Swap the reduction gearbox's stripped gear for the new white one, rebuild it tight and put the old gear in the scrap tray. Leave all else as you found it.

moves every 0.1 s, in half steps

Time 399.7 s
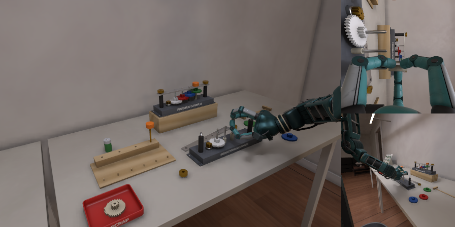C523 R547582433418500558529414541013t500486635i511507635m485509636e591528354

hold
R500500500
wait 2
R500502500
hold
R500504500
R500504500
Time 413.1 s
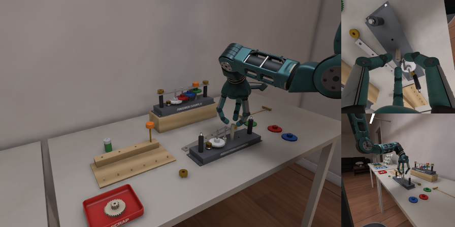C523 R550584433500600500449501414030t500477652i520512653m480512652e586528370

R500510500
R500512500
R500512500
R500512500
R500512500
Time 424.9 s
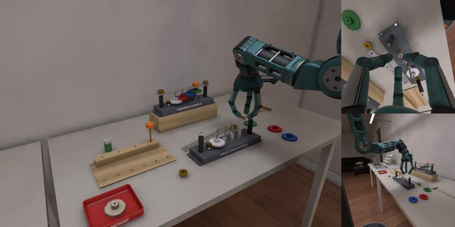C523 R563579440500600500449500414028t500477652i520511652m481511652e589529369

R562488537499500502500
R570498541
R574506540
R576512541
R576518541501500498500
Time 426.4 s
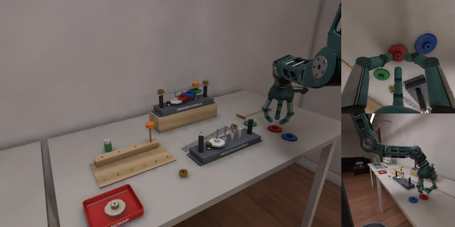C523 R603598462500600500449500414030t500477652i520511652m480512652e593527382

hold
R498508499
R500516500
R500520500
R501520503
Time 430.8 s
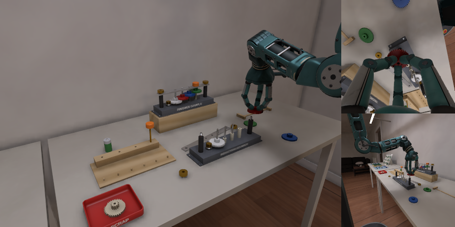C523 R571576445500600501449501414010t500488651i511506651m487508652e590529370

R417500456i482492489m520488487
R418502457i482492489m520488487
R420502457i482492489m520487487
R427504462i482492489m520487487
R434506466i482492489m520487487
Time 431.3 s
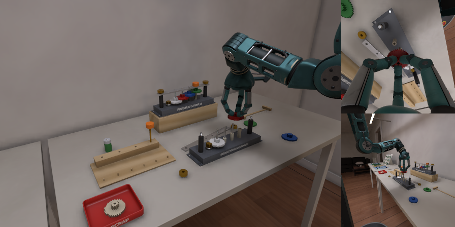C523 R551577433500600501449501414010t500489651i511506651m487508652e587528370

R445508470i482492489m520487487
R457510478t499514493i482492490m520487487
R474514485t499514493i482492490m520487487
R484516491t499514493i482492490m520487487
R493510497t499514492i482492489m520487487
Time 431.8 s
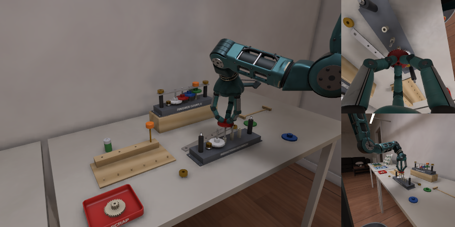C523 R542581428500600500449500414010t500488652i511506651m487508652e583528371

R498504499t499514492i482492489m520487487
Rt499514492i482492489m520487487
Rt499514492i482493489m520487487
Rt499514492i482493489m520487487
Rt499514493i482493490m520487487
R502502501t499514492i482493489m520487487
R503504499t499514492i482493489m520487487
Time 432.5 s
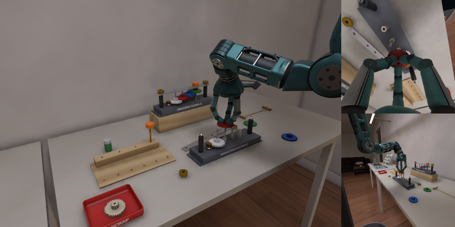C523 R542581428500600500449500414010t500489652i511506651m486508652e583528371

R501504498t499514493i482493490m520487487
R501504498t499514493i482493490m520487487
R500504500t499514493i482493490m520487487
R500504500t499514492i482493489m520487486
R500504500t499514492i482493489m520487486
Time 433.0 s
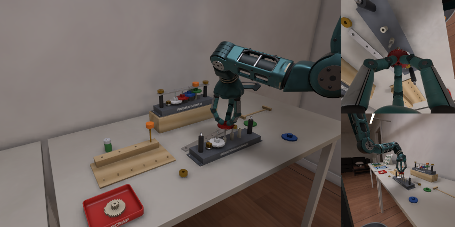C523 R542582428500600500449500414010t500489652i511506651m487508652e584528371

R500504500t499514492i482493489m520486486
R500504500t499514492i482493489m519487487
R500504500t499514492i482493489m519487487
R500504500t499514492i482494489m519487487
Rt499514493i482494490m519487488
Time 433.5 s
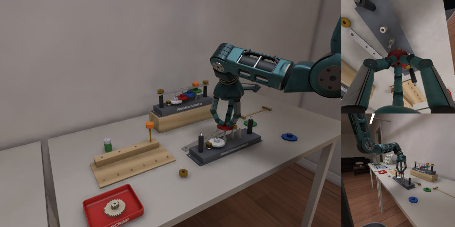C523 R542583428500600500449500414010t500489652i511506651m487508652e584528370

Rt499514492i482494490m519487487
Rt499514492i482494490m519487487
Rt499514492i482494490m519487487
R500502500t499514492i482494490m519487487
R500510500t499514492i483494490m519487487
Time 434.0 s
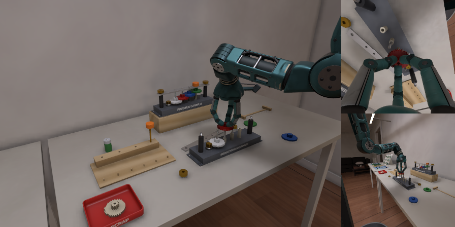C523 R542583428500600500449500414010t500489652i511506651m487508652e584528370

R500518500t499514492i483494490m519487487
R500524500t499514492i483494490m519487487
R500526500t499514492i483494490m519486487
R500524500t499514492i483494490m519486487
R500522500t499513492i483494490m519486487
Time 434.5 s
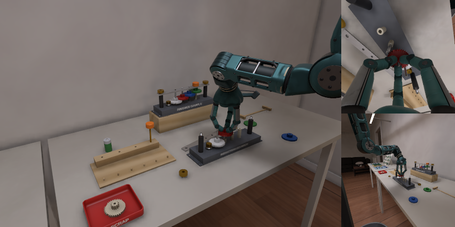C523 R542590428500600500449500414010t500489652i511506651m487508652e584528371

R500516500t499513492i483495490m519486487
R500510500t499514493i483495491m519486487
R500508500t499514493i483495491m520486487
R500506500t499514493i483495491m520486487
R500506500t499514493i483495491m520486487
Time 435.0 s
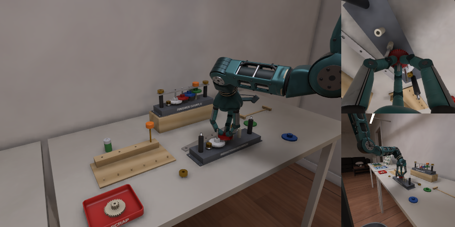C523 R542593428500600500449500414010t500489652i511506651m487508652e584528371

R500508500t499514493i483495491m520486487
R500508500t499514493i483495491m520486487
R500506500t499514493i483495491m520486487
Rt498514492i483495491m520486486
Rt498514492i483495491m519486487
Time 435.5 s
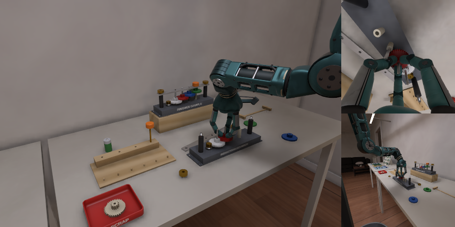C523 R542594428500600500449500414010t500489652i511506651m487508652e583528371

Rt498514492i483495491m519486487
Rt498513493i483495491m519486487
Rt499510495i487496494m515489491
Rt500503498i495499498m505496497
Rt500499500i501500500m499500500
Rt500499500
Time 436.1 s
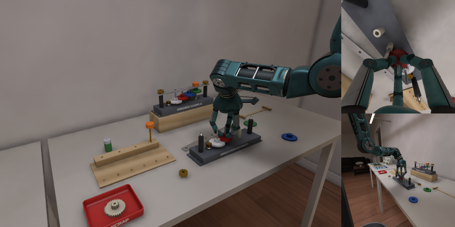C523 R542594428500600500449500414011t500488652i512507652m486508652e583528371

Rt500499500i501501500m499501500
Rt500498500i502501500m498501500
R500500500t500493500i505503500m495503500
Rt500491500i507504500m494503500
Rt500492500i505503500
Rt500497501i502501501
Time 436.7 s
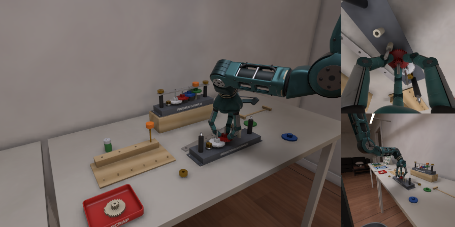C523 R542594428500600500449500414028t500478652i519511652m480512652e583528371

Rm501499501
Rt500503499i496498499m505497499
R500500500t500510496i488493494m513493495
R500496500t500513495i484491492m516491492
R500490500t500497502i504503502m497502502
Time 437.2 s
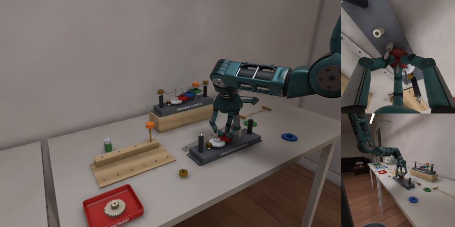C523 R542594428500600500449500414012t500485650i511507649m487507649e584528371

R500482500t500492503i509505504m493504503
R500476500t500492503i510506504m492504504
R500484500t500497500i504502501m497502501
hold
R498500499t500501499
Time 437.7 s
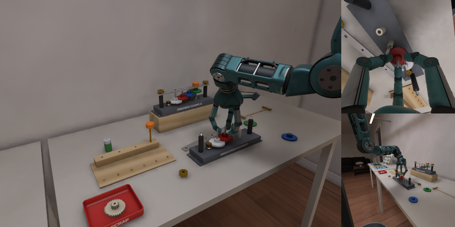C523 R542590428500600500449500414029t500477652i520511653m480511653e584528370

Rt500501500i499499500
R500496500
R500478500
R502460501
R508454501
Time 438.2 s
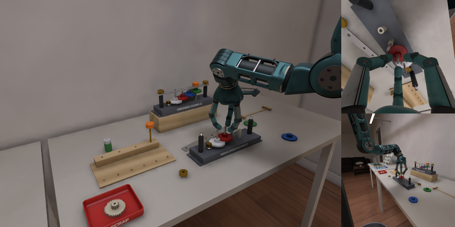C523 R542586428500600500449500414027t500478652i519511653m481511653e584528370

R519458502t500499500i501500500
R539468506
R559480510
R576490511
R583496514
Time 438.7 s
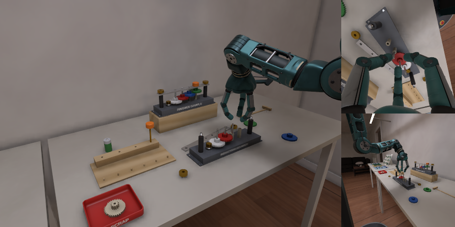C523 R554578430500600500449500414028t500477652i519511653m481511653e590529366

R587502515
R589504516i501500500m499500500
R592506518
R598508520
R602514522
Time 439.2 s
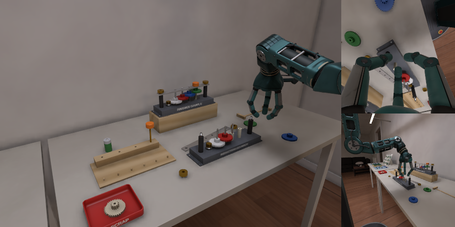C523 R579579435499600500449499414029t500477652i520512653m480512653e594529359

R601520523
R596532526
R587542526
R572552524
R558558522
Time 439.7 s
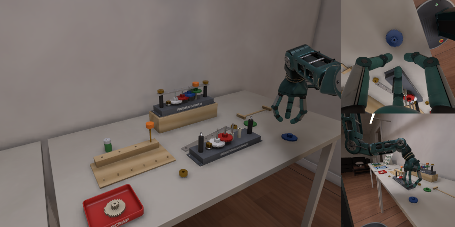C523 R602587441499600499449499414030t500477652i520512653m480512653e592529361

R539556515
R523548508
R507528503
hold
hold
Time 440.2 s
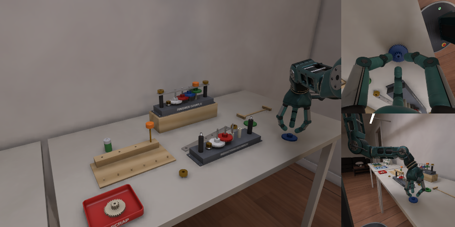C523 R610599444500600500449500414030t500477652i520512653m480512653e593529364

R500500500
R500502500
R500510500
R500516500
R502518501
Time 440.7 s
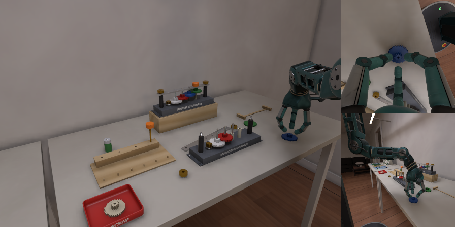C523 R610600444500600500449500414030t500477652i520512653m480512653e593529364

R501518498
R500516500
R500514500
R500512500
R500510500
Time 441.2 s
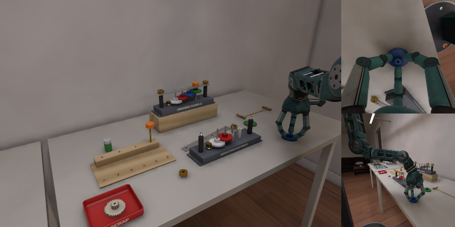C523 R610605443500600500449500414030t500477652i520512653m480512653e593529365

hold
hold
hold
Rt500505500i495497500m505497500
hold
Rt500505500i495497500m505497500
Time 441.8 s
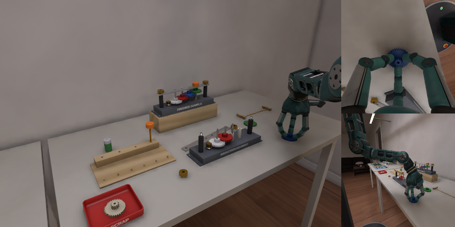C523 R610605444500600500449500414021t500482652i516509653m484509653e593529366

Rt500505500i495497500m505497500
Rt500505500i495497500m505497500
Rt500505500i495497499m505497499
Rt500502499i496497498m504498498
Rt500508496i488493493m512493493
Rt500514492i481489488m519489488
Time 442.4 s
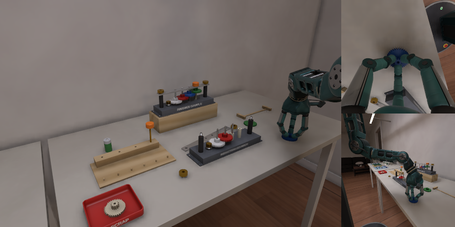C523 R610605443500600500449500414012t500486653i512507653m487507653e593529365

Rt500516491i479488486m521488486
Ri480489487
Rt500514492
hold
hold
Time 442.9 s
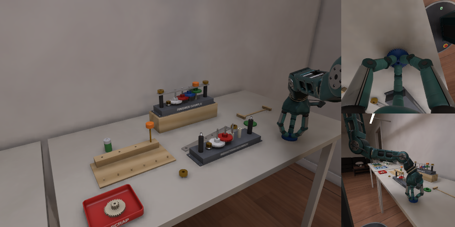C523 R610605443500600500449500414010t500487651i511507652m488507653e593529365

hold
hold
R500490500
R500478500
R499468497
R496460498
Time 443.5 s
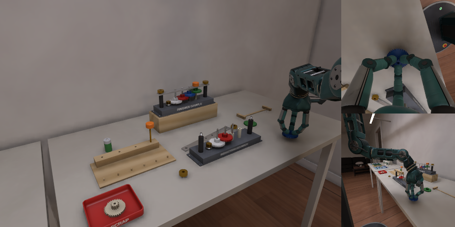C523 R610601443500600500449500414010t500487651i511507652m488507653e593529364

R486452496
R473448493
R459444489
R447442486
R435444483
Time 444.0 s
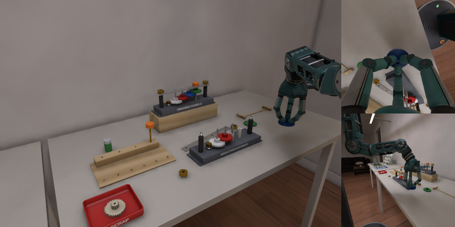C523 R601587441500600500449501414010t500487651i511507652m488507653e593529360

R427450487
R419460485
R415472486
R410486488
R406496491
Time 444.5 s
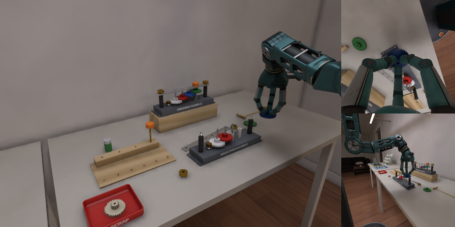C523 R579577437500600501449501414010t500487651i511506652m488507653e594529360

R410500492t500513493i481490488
R416502493
R423502493
R430504492i481490488
R443506491i481490488
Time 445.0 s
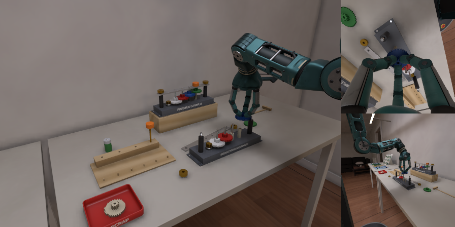C523 R557578434500600500449500414010t500487651i511506652m488507653e589529368

R456510492i481490488
R470514494i481491488
R482514497i481491488
R494510499i481491488
Ri481491488m521487486
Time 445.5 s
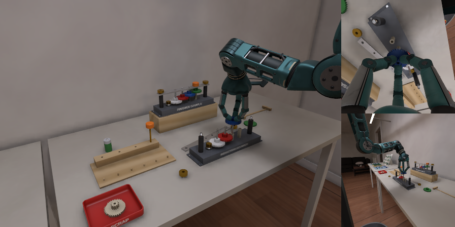C523 R550581433500600500449500414010t500487651i511506652m488507653e586528370

R500500500i481491488
Ri481491488
Ri481491488
R500502500i481491488
R500504500i481491488
R500506500i481491488m521487485
R500506500i481491488
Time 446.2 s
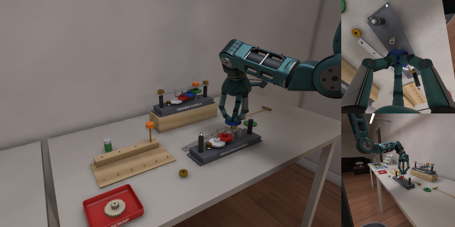C523 R550582433500600500449500414010t500487651i511506652m488507653e586528370

R500504500t499513493i481491488m521487485
R500504500t499513493i481491488
R500506500t499513493i481491488
R500506500t499513493i481491488
Rt499513493i481492488
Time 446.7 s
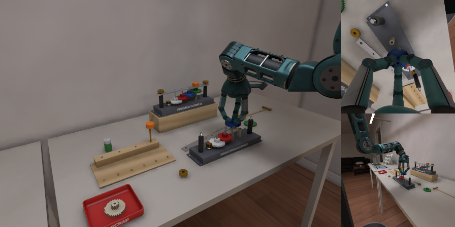C523 R550583433500600500449500414010t500487651i511506652m488507652e586528370

Rt499513493i481492488
Rt499513493i481492488
Rt499513493i481492488m521487485
R501502498t499513493i481492488m521487485
R501508498t499513493i481492488m521487485
R501512498t499513493i481492488m521487485
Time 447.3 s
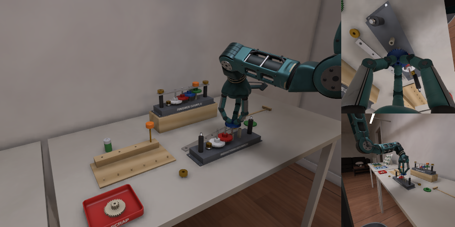C523 R550584433500600500449500414010t500487651i511506652m488507652e586528370

R498514499i481492489m521487486
R498516499i481492489m521487486
R501516498t499513493i481492489m521487485
R501514498t499513493i481492488m521487485
R500510500t499513493i481492488m521487485
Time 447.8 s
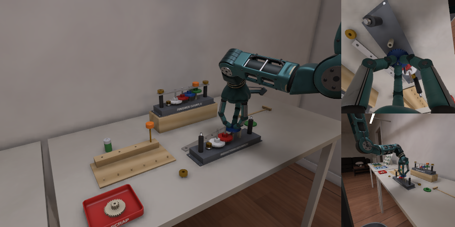C523 R550588432500600500449500414010t500487651i511506652m488507652e586528370

R500508500t499513493i481492488m521487485
R500506500t499513493i481492489m521487485
R500508500t499513493i481493489m521487485
R500508500t499513493i481493489m521487485
R500506500t499513493i481493489m521487485
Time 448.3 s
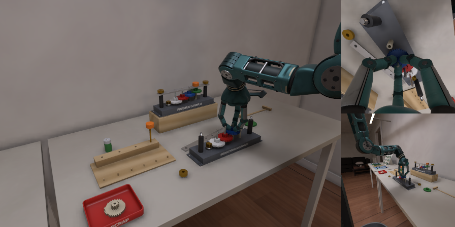C523 R550590432500600500449500414010t500487651i511506652m488507652e586528370

R500506500t499513493i481493489m521487485
R500506500t499513493i481493489m521487485
R500506500t499513493i481493489m521486485
R500506500t499513493i481493489m521486485
Rt499513493i481493489m521486485
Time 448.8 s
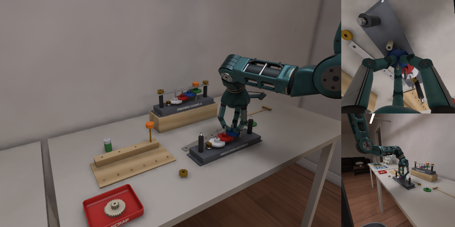C523 R550592432500600500449500414010t500487651i511506652m488507652e586528370

Rt499513493i481493489m521486485
Rt499513493i481493489m521486485
Rt499513493i481493489m521486485
Rt499513493i481493489m521486485
R500502500t499513493i481493489m521486485
Rt499513493i481493489m521486485
R502502501t499513493i481493489m521486485
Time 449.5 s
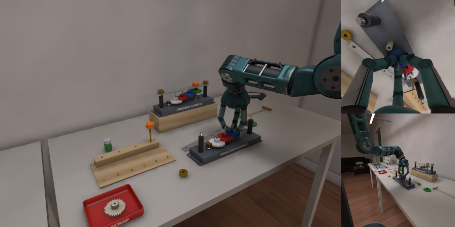C523 R550592433500600500449500414010t500487651i511506652m488507652e586528370

Rt499513493i481493489m521486485
Rt499513493i481493489m521486485
R500502500t499513493i481493489m521486485
Rt499510495i485495493m516489490
R500500500t500503499i495498498m506496497
Rt500499500i501500500m499500500
R500500500t500499500
Rt500498500i501501500m499501500
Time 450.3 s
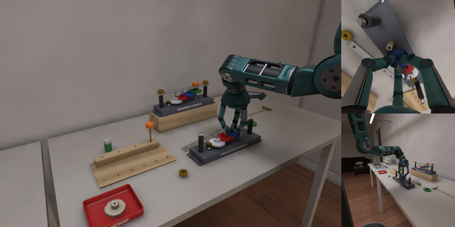C523 R550592433500600500449500414014t500485652i513507652m486508653e586528370

R500496500t500498499i502501499m499501499
R498488499t500495500i505503500m496502500
R499480497t500495500m496502500
R501476498
R500482500
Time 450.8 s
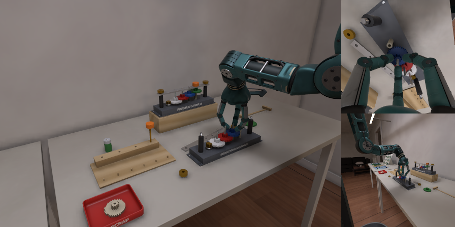C523 R550588432500600500449500414024t500479652i517510652m482510652e587528369

Rt500499501
hold
hold
R499480502
R502462505i501501500m499500500
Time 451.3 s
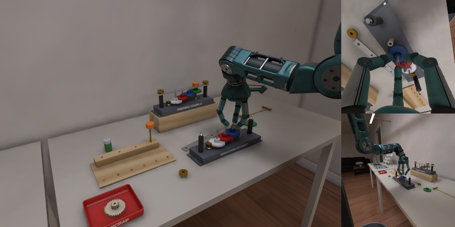C523 R550584433500600500449500414026t500478653i518510652m482511652e586528370

R510462517
R517472531
R523480547
R531488559t500499500
R540496565
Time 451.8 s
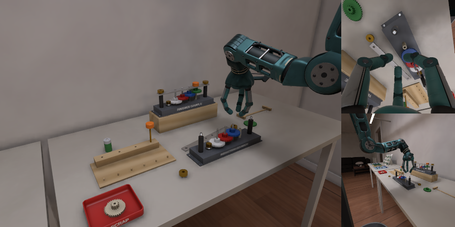C523 R556579444500600500449500414027t500478653i519511652m481511652e585528374

R545502567
R550510567
R552516568t500499500i501501500m499501500
R555520569
R556524567
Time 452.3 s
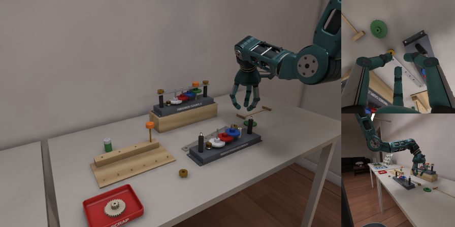C523 R570583463500600499449499414030t500477653i520511653m480511652e584526385

R554532562
R551540554
R544546545
R535548535
R524548521
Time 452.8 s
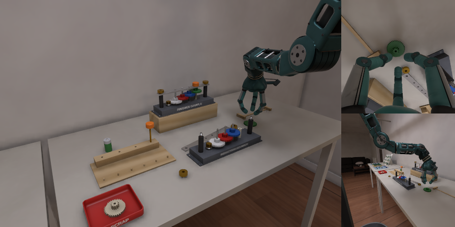C523 R582594475500600499449499414030t500477653i520512653m480512652e585522397

R513542510
R504526502
R500508500
hold
hold
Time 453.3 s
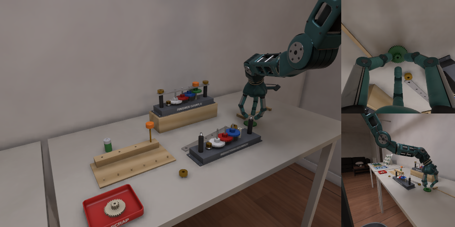C523 R583599476500600500449500414030t500477653i520512653m480512652e586521399

R500508500
R499516502
R497518501
R497516501
R497514501
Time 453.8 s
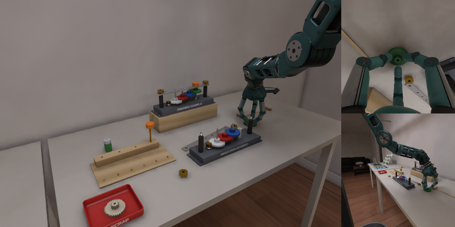C523 R582603476500600500449500414030t500477653i520512653m480512652e585520401

R500512500
R500512500
R500510500
hold
R500502500
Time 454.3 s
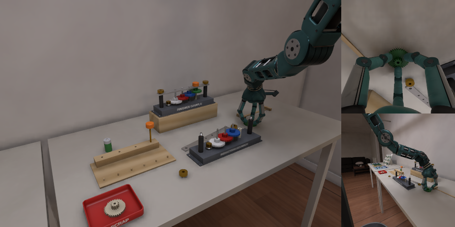C523 R582605476500600500449500414030t500477653i520512653m480512652e585519403

hold
hold
Rt500504500i497499500m502499500
Rt500506500i496497500m504497500
Rt500506500
Rt500506500i495497500m504497500
